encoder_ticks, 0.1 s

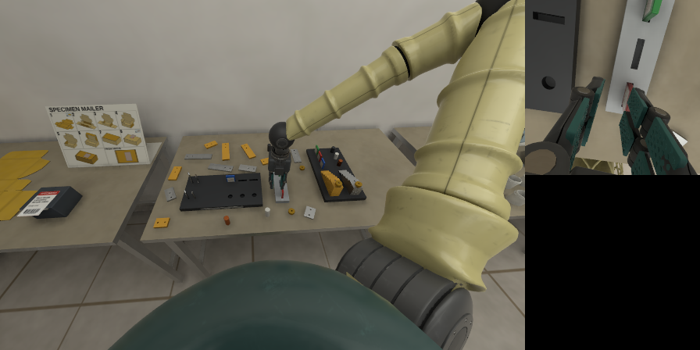R joints 149 49 14 135 -79 -50 -91, 512 -316 94, 1 1 -100, -52 -85 -1, 30. Torso joints 655. Base. Head -28 47. Camera 119 -39 653, 60 -32 -73, -47 -88 0
3738,2611,2204,3584,1144,1484,1015,30,655,0,0,2048,1730,2585

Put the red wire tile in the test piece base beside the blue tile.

3767,2638,2169,3601,1123,1470,953,30,655,0,0,2048,1731,2585
